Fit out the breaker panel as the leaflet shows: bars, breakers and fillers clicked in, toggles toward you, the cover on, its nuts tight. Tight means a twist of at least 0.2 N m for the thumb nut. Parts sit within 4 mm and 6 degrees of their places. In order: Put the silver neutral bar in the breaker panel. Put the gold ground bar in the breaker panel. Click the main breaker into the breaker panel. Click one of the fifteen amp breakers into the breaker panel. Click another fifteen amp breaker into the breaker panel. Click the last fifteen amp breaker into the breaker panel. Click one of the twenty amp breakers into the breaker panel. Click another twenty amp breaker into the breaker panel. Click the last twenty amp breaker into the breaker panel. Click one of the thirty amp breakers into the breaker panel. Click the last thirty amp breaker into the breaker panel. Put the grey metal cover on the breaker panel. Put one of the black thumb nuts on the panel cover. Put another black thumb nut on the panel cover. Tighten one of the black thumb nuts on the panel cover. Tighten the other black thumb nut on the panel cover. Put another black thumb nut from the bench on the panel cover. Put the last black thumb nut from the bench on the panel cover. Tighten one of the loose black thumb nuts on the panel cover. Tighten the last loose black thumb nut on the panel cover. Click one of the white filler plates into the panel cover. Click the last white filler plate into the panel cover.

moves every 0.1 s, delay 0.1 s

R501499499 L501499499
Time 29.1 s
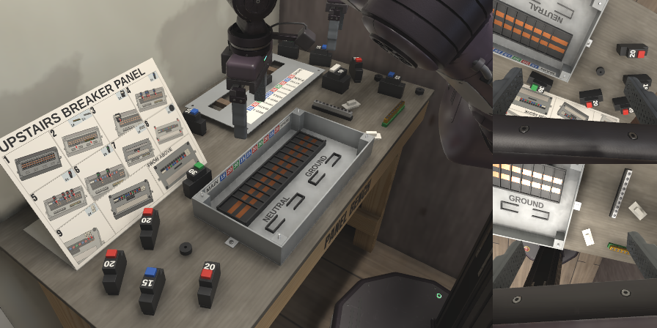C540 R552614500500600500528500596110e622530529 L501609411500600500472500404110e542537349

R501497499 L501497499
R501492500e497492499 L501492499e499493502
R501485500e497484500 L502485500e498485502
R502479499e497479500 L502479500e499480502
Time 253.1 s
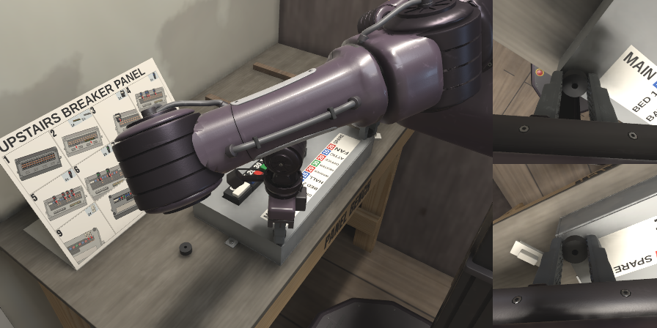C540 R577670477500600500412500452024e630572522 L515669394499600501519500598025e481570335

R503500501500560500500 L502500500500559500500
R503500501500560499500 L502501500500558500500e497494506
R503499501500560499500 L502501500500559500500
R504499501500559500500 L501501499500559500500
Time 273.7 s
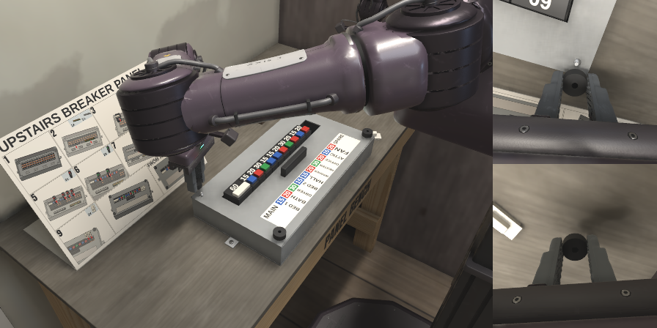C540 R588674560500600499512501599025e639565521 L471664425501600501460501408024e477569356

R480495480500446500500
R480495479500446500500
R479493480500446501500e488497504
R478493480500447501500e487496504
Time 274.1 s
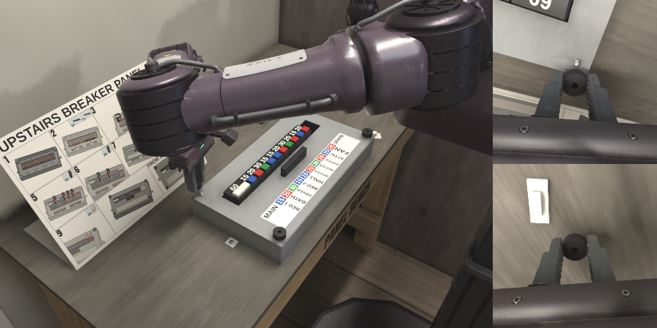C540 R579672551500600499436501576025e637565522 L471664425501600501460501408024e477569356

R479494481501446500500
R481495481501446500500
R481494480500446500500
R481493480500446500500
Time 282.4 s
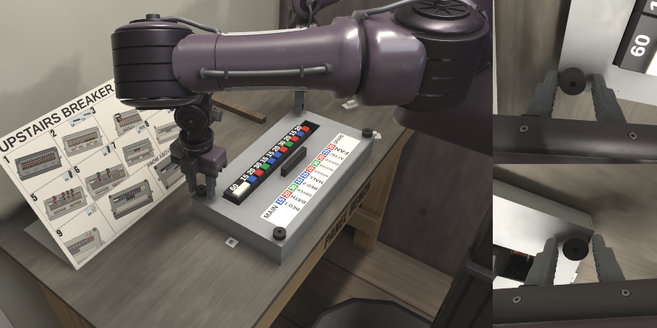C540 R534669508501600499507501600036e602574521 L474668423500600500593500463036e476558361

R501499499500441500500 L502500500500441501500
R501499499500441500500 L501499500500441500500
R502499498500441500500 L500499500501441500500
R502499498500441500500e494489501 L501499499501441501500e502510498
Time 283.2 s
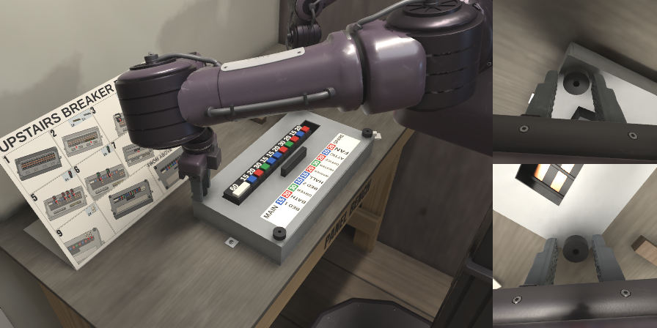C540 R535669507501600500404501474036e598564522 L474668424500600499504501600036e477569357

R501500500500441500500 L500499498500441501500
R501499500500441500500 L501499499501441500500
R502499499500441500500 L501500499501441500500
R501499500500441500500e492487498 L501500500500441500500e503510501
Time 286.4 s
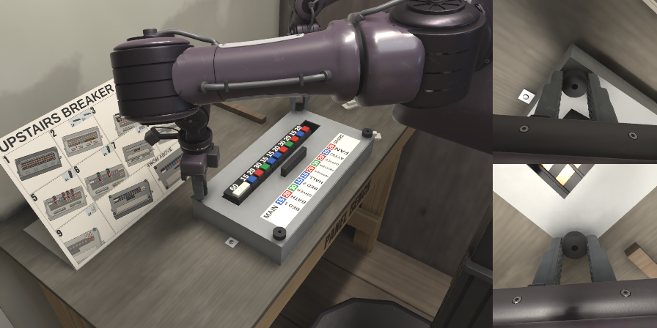C540 R535669508500600500400500502025e601569522 L473668424499600500532500595025e476560360

R502499497500560500500 L503500496499559499500
R501499497500559500500e498510498 L503500496499559499500
R501499497500559500500 L502500496499559500500
R501500497500560500500 L502500496499559500500e500498507
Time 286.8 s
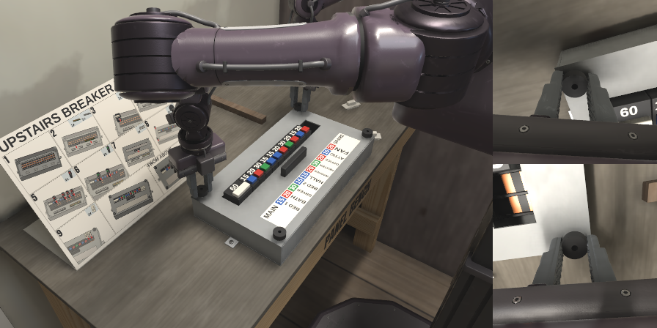C540 R535669508500600500438500579025e603573521 L474668424500600501594500535025e476555363

R501500497500560500500 L502500496499560500500e500501505
R500500497500559500500e497504498 L502499496499560500500
R500500497500559500500e496501499 L501499495499559500500e501495508
R500500498501559500500 L501500495499559500500e500497505
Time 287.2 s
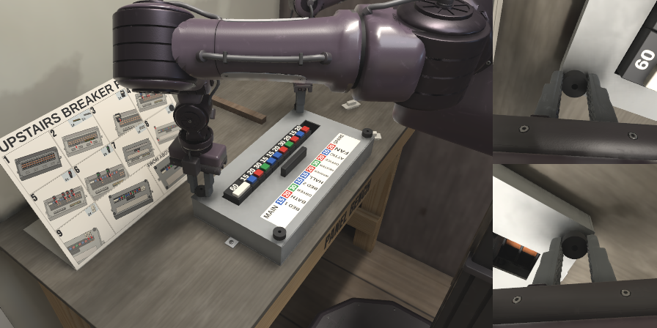C540 R535669508500600500524500597025e603575521 L474668424500600501585500448025e476554364

R500499498501555500515 L501500496499555500515
R501500499500535500511 L501500496499534500511
L500501496499512500500
R500499499501502500500
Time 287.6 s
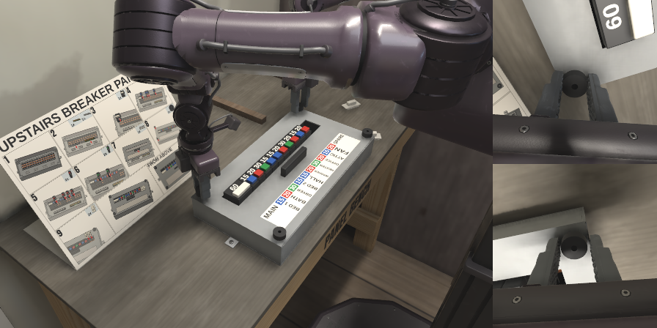C540 R535669508500600500570500572037e604578520 L474668424500600500547500412027e476552365

hold
hold
hold
L501499500
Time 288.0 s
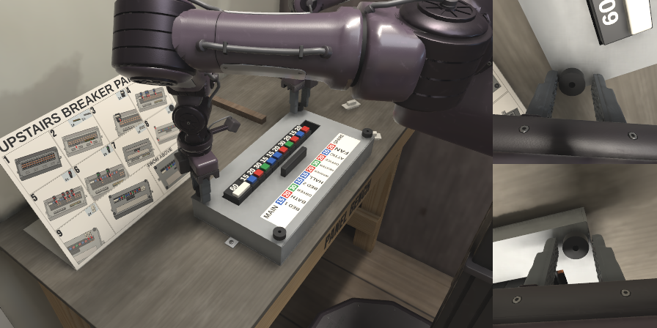C540 R535669508500600501570499571036e604578520 L474669423501600500547500412036e476552366

hold
hold
hold
R501499499500475500500e495495501 L501499499500475501500
R501500499500450500500 L501499499500450501500
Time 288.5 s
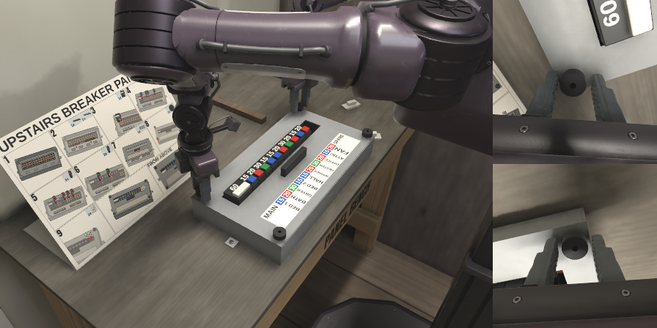C540 R535669508500600501570500571036e604578520 L474669423500600500547499412036e476552366

R500499499500442500500 L501500499500442500500
R500499499499441500500 L501499500500441500500
R500499499499441500500e492490501 L501499500500441501500
R501499500500441500500 L501499500500441501500
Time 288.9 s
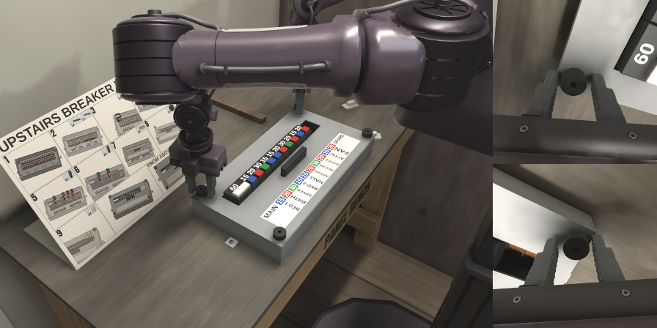C540 R535669508500600500496500600036e603574521 L474669423500600499597500474036e476558362

R501499499500441500500 L501500499501441501500
R502500499500441500500 L500500499501441501500e501511496
R501499499500441500500 L500499499500441500500
R501498499500441500500e493488501 L500499499500441500500
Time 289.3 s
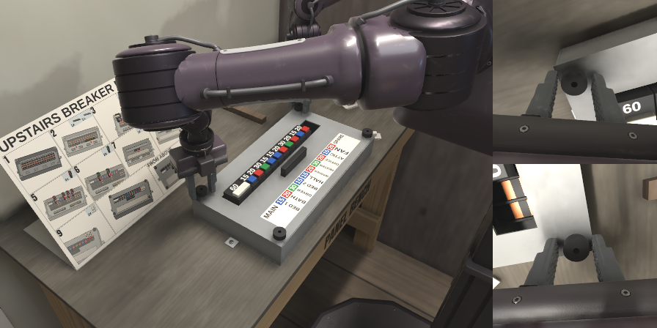C540 R535669507501600500419501559036e601570522 L474669424499600500581501559036e476563359

R501498500500441500500 L501499499500441500500
R501499500500441500500 L501499499500441501500
R501499499500441500500 L501499499500441501500e502509499
R501499499500441500500 L501499499500441500500
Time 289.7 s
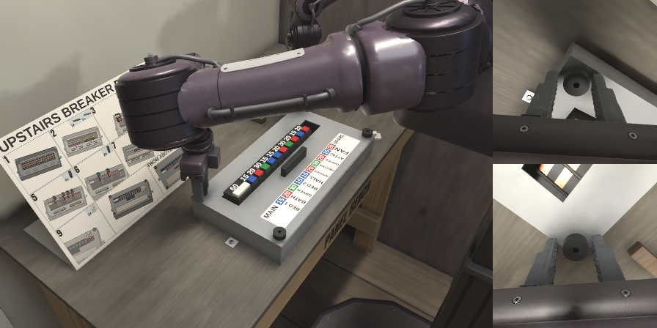C540 R535669507501600500407501463036e598564522 L474668424499600499493501600036e477569356

R501499499499441500500e491488499 L501499500501441500500
R501500499499441500500 L501501499500441501500
R501499500500441500500 L501500499500441500500
R501499500500441500500 L501499500500441500500
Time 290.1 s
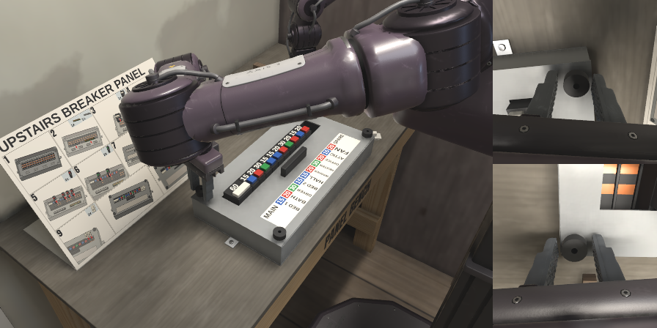C540 R535669507501600500460500408036e596560522 L474669424499600499424500565036e478573355

R501499499499441500500e490487498 L501499499500442500500e501504502
R501499499500441500500e493491498 L501499499500442501500e499498503
R501499499500441500500 L501499499500441501500
R501500499499441500500e498502499 L501499500500441500500e500500502
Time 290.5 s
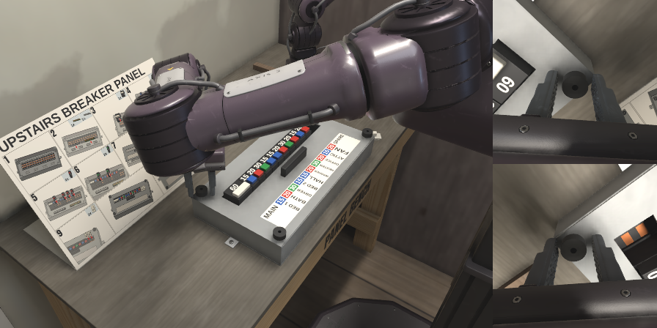C540 R536669507501600501556500417036e593555521 L473668423499600499404499471036e479576354

R500500500499441500500 L501500499500441500500
R501500501500445500464 L501499500500445501464e501504502
R500498500500466500500 L502500499500465500500
R501499499500489500500 L501499500501488500500
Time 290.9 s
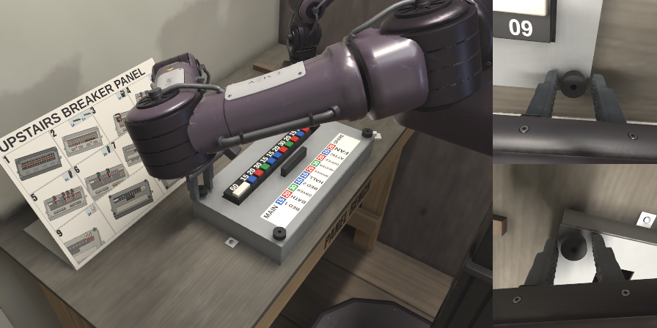C540 R535669508500600501598500479036e592554521 L474669423500600499450499413036e479576354

hold
hold
R502499499500500500500
R502499499500504500500 L500499498500504500500
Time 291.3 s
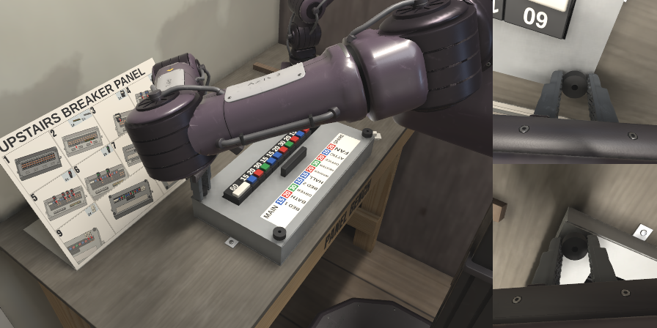C540 R535669508500600500599500489026e592553521 L474669424500600499460499408026e479577354

R502499499500525500500 L501499498500525500500
R502499499500547500500 L501499498500547500500
R502499499500557500500 L501499499500557500500e497490506
R501500499501560500500 L501499499500559500500
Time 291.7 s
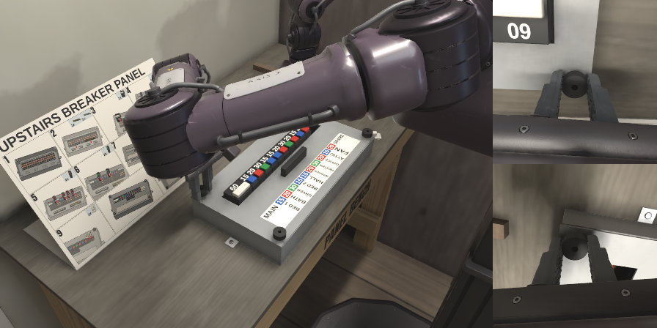C540 R535669508500600500584500445026e595557522 L474669424500600499423500437025e478574354

R502499499501560500500 L501499499500559500500
R502499499500560500500 L502499500500559500500e497489508
R502499499500560500500 L502499500499559500500
R502499499501560500500 L502499500499560500500
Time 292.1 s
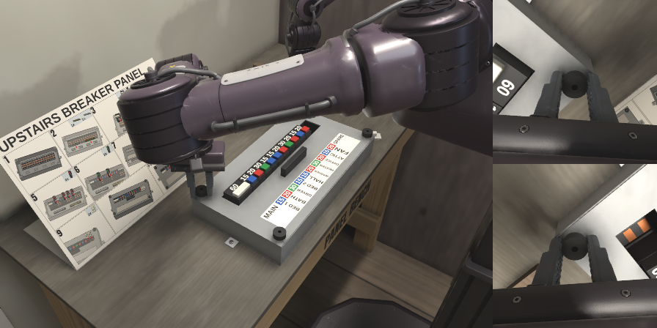C540 R535669508501600500521500402026e597561522 L473669424499600500400499510025e477570355

R502499499501560500500 L502499500500559499500
R502499498501559500500e502509499 L503499499500559499500e498489508
R502499498500559500500 L503499499500559499500
R502499498500560500500 L503499499499560500500
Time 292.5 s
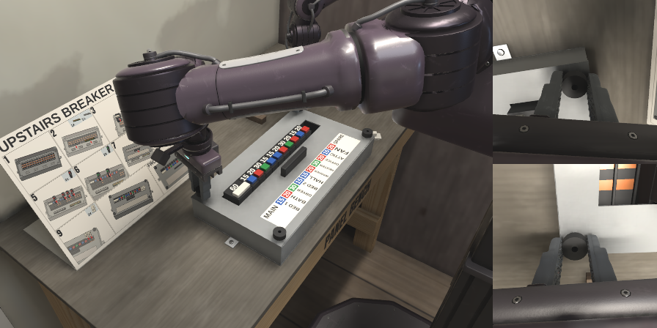C540 R535669508501600500436501423026e599566522 L473669424499600500446500584025e476566358

R502499498500560500500 L503499499499560500500
R502499498500560500500 L503500498499559499500e499488511
R502499498501559500500 L504500498499559499500
R502499498501559500500e499507498 L504499498499559499500
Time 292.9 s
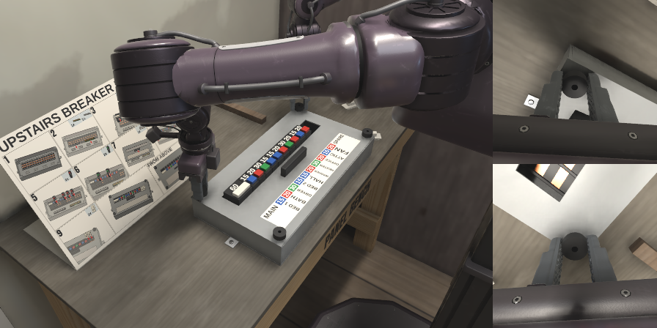C540 R535669508501600500401501513026e602572522 L473669424499600500542500591025e476559361

R502499498500560500500 L503499497499559499500
R502499498500560500500 L503499497499559500500e500495509
R502499499500559500500 L503499497499559500500
R502499499500559500500e499503499 L503500497499559500500e501499505
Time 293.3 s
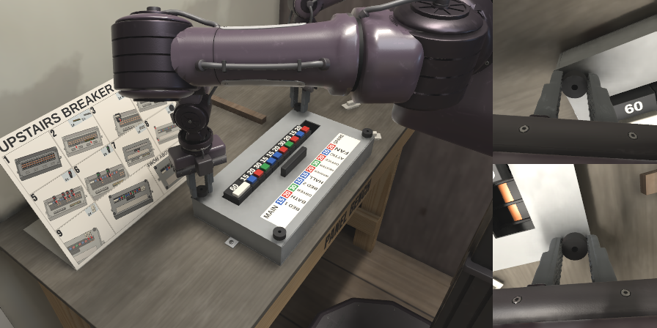C540 R535669508500600500439501579026e603574521 L474669424499600500594500535025e476556363

R502499499501559500500e498499500 L502499496499559500500e501502503
R502499498501559500500 L502499496499559500500e500500504
R502499499501560500500e497501499 L501499496499560500500e500495507
R502498499501555500514 L501499497499555500514
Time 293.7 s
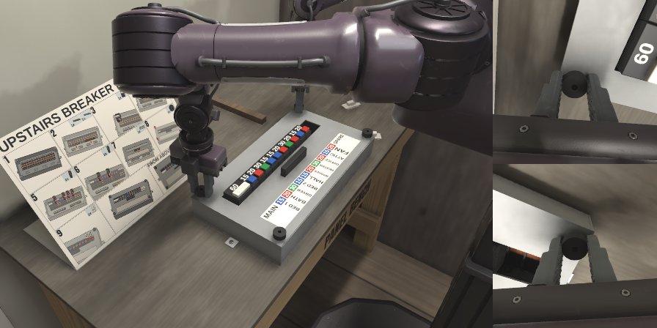C540 R535669508500600500524500597026e604576521 L474669424500600500586500448025e476555363

R502498499501534500510 L501499497499534500510
R502498499500512500500 L501499497499512500500
hold
hold
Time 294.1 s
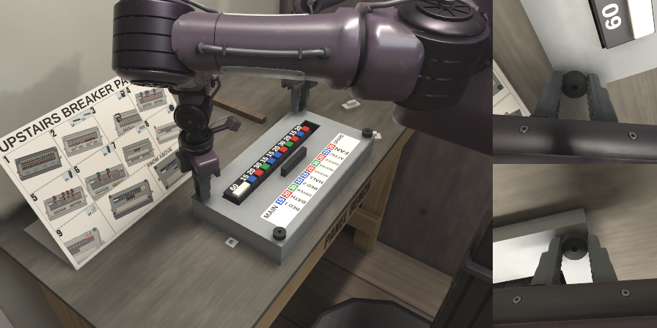C540 R535669508500600500570500571039e604576521 L474669423500600500547500412033e476552365

hold
R499500500500496500500 L500500500500496500500
R499500500500475500500e494494501 L500500500500475500500
R500499499500453500500 L500500499500453500500
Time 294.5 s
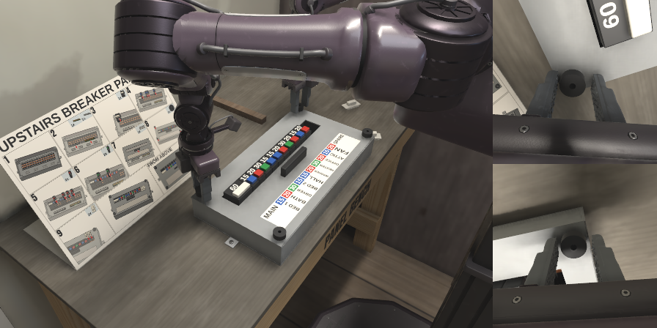C540 R535669508500600500568500573036e604576521 L474669423500600500549500413035e476553365

R501499499500443500500 L501499498500443500500
R501499498500441500500 L501499498500441501500
R501499499500441500500e493490501 L501500499500441501500
R501500499500441500500 L500500499500440501500
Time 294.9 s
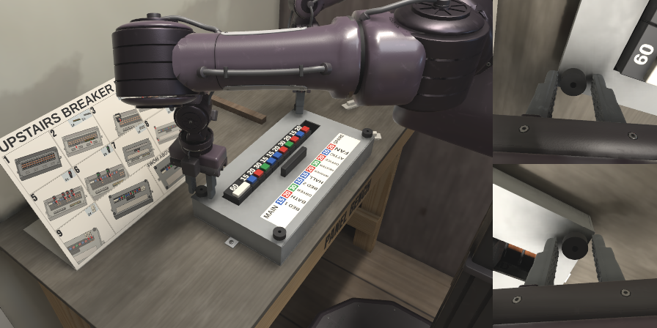C540 R535669508500600500485500599036e602572522 L474669423500600500599500485035e476560361

R500499500500441500500 L500499499501441500500e501511497
R501499500500441500500 L501499499501441500500
R501499499500441500500 L500499499500441501500
R501499498500441500500e491489500 L501499499500441500500
